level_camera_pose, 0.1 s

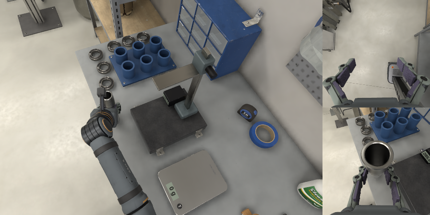R -141 712 368, -2 71 71, 100 -1 4, 39. L -743 372 -84, -31 90 30, 85 13 51, 106. Camera 839, 6 88 46, 100 -6 0
R465678342498571571600499504039 L314593229469590530585513551106

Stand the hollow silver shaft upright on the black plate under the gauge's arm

R465677342498571571600500504030
